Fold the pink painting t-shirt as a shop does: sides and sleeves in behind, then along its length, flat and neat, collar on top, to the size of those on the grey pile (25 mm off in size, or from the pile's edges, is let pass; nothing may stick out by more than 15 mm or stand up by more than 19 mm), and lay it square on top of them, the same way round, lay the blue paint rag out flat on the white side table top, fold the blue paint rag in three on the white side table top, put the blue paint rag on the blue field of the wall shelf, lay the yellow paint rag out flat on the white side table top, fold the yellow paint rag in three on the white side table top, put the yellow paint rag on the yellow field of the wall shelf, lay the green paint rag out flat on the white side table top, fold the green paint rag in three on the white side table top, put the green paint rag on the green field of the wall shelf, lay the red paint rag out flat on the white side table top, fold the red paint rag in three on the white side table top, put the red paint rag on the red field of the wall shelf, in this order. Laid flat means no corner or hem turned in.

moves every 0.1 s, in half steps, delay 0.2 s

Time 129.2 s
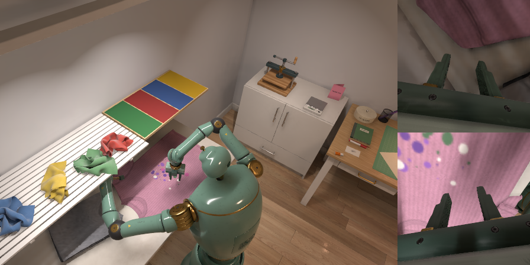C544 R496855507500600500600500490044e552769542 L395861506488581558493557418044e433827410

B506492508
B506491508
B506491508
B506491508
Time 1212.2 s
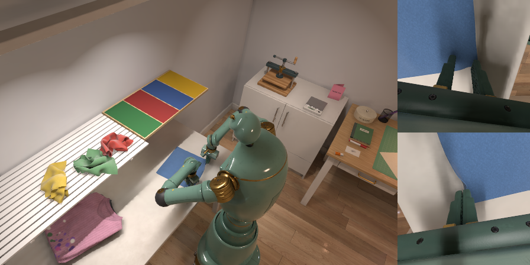C544 R548875561493600498412494548001e603800609 L519875511502600501561500421027e484811447

L507500500498530501506
L506502501498532501500
L503506501498530501500
L502512499500520500500
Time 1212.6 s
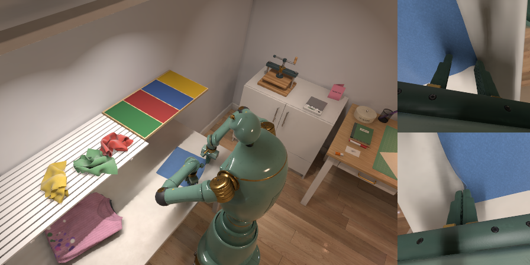C544 R548875561493600498412494548001e603800609 L520875511500600500541500409038e484811449

L502516499
L499510498
L500502500500500500504
L500502500
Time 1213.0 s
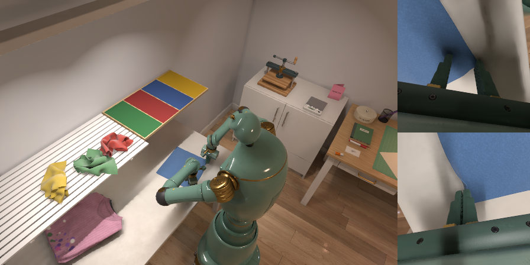C544 R548875561493600498412494548001e603800609 L520878511500600500527500404038e485812449

L502502499500500500496
hold
hold
hold
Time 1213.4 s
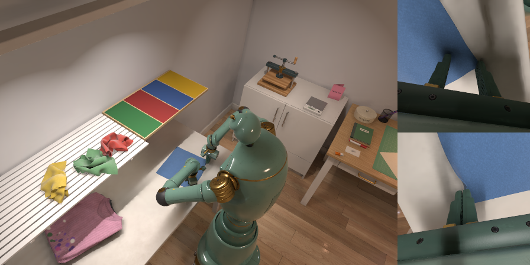C544 R548875561493600498412494548001e603800609 L520878511500600500527500404038e485812449

L500502500500500500496
hold
L499504503500498500495
L498504504
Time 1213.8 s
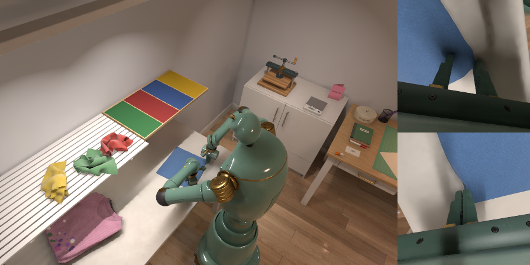C544 R548875561493600498412494548001e603800609 L520878511500600500527500404034e485812449

L498504504500500500496
L499504506
L499504506500500500495
L499502506
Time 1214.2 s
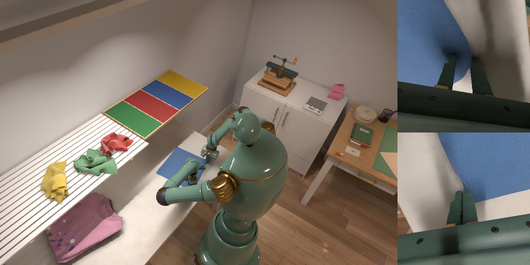C544 R548875561493600498412494548001e603800609 L520878512500600500527500404025e485812450

L499504506500500500495
L497504507
L498504504501498502496
L499502506
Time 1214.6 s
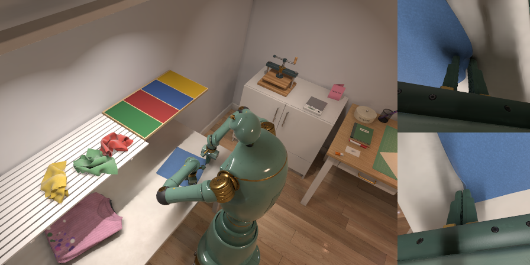C544 R548875561493600498412494548001e603800609 L519878514500600500527499404015e486812451

L499504506500500500497
L499504506
L499504503500500500495
hold
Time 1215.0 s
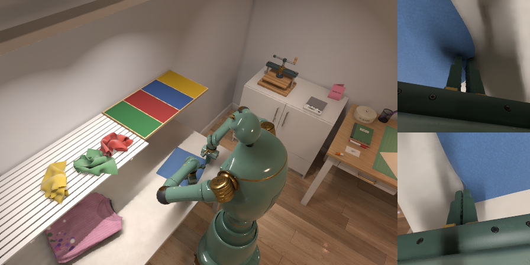C544 R548875561493600498412494548001e603800609 L519878515500600500527500404008e486812452

L498504501
hold
hold
hold
hold
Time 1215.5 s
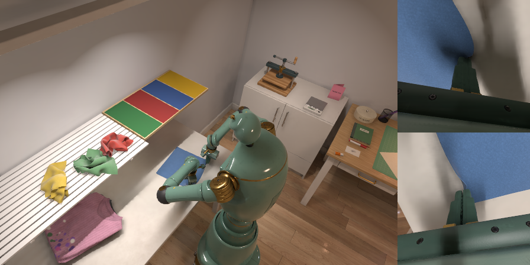C544 R548875561493600498412494548001e603800609 L519878515500600500527500404000e486812452

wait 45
L500494500
L500486500
L500486500
hold
hold
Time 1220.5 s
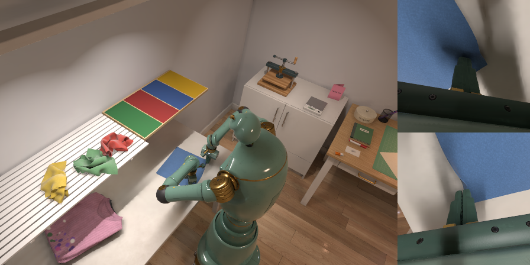C544 R548875561493600498412494548001e603800609 L519876515500600500527500404000e485811452

hold
L507498481503500501540
L512498467504500502540
L510504475503500501540
L504512491500500500525
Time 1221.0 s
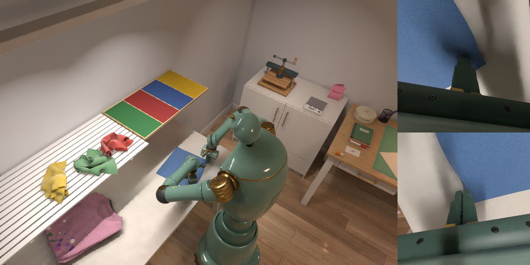C544 R548875561493600498412494548001e603800609 L520875513500600501527501404016e485811449

L502516499
L500514500
L501508497
L501506497
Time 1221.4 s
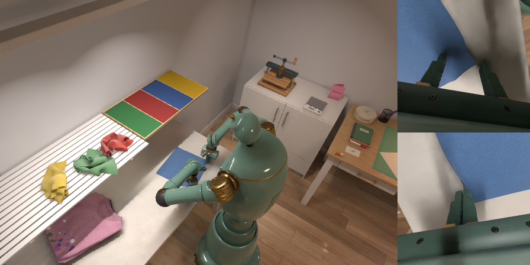C544 R548875561493600498412494548001e603800609 L521878510499600501527502404056e485812448

hold
hold
L500506500500500500493
L499506503500498500487
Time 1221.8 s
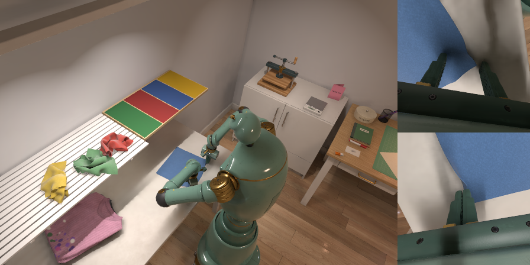C544 R548875561493600498412494548001e603800609 L521878511499600502527502404056e485812448

L499506506
L499506506500500500490
R500500500 L498506508500500500490
L497506507500500500496
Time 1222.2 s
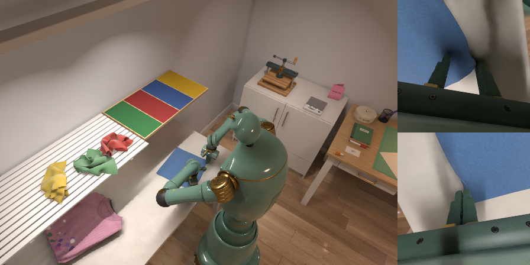C544 R548875561493600498412494548001e603800609 L520878511499600502527502404033e485812448

L497506507
L497506507
hold
hold
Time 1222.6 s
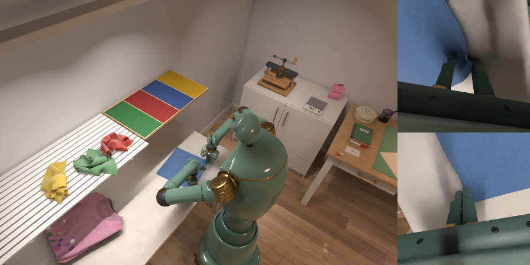C544 R548875561493600498412494548001e603801609 L520878513499600503527503404028e486813449

hold
L498506504498500501492
L498506508497500499490
L498506508497500499490
L498506508500500500491
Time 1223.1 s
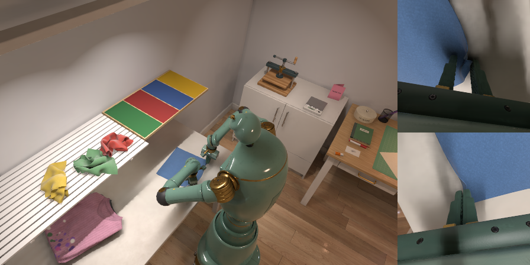C544 R548875561493600498412494548001e603801609 L520878514499600502527503404018e486812450

L497506507
L499506506500498500495
L499506506498498501495
L499502503
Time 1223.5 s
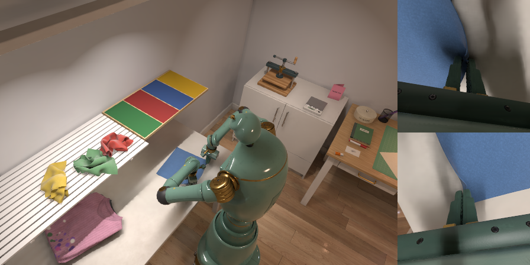C544 R548875561493600498412494548001e603801609 L519878516499600502527502404003e486812451

L500492500500500500500
L498482501
L498484501
hold
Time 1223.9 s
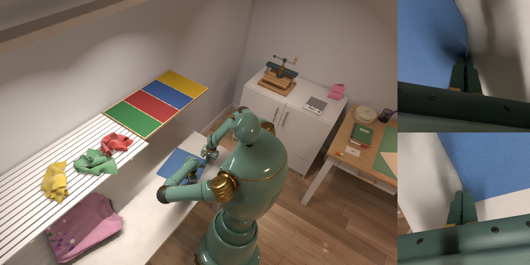C544 R548875561493600498412494548001e603801609 L519876516499600502527502404003e485811452

hold
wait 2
R495488503 L497492502500486500500
R487478506 L492486505500474500500
R484476508 L488484507500468500500
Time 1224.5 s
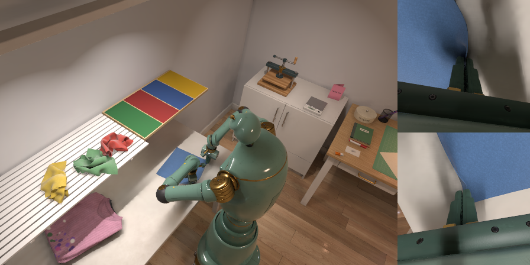C544 R548875561493600498412494548001e603800609 L519875516499600502529502404003e485810452

R482478509 L488484507500468500500
R480476510 L488484507500468500500
R479478511 L485486507500468500500
R475480513 L484488508500468500500
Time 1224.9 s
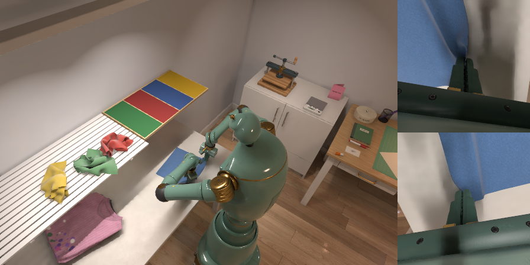C544 R545870562493600498412494548001e601798610 L517872518499600502548502412003e484808453

R475486513 L484490508500468500500
R472488515 L482490509500468500500
R471492514 L480492510500468500500
R470494516 L480496510500468500500
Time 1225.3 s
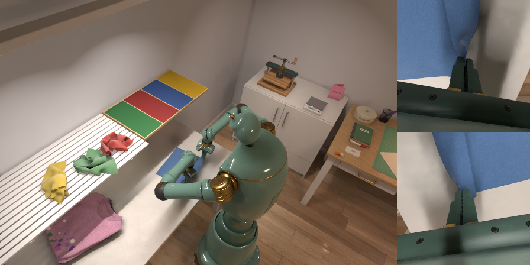C544 R540866565493600498412494548001e599795610 L513870519499600501568502426003e483806454

R470496516 L482498509500470500500
R468500517 L482498509500468500500
R470502516 L481500507500468500500
R471506514 L481504507501470502500
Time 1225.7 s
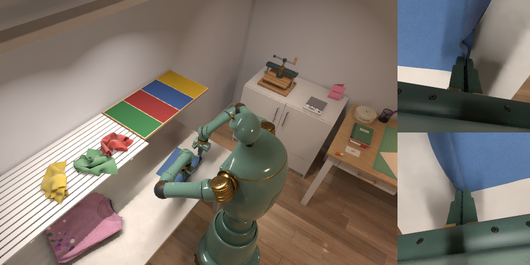C544 R533865569493600498412495548001e595794609 L509869521498600501583502445003e482804455

R472510515 L481506507501468502500
R475512516 L484508508500468500500
R475514516 L482510509500468500500
R477516512 L484512508500468500500
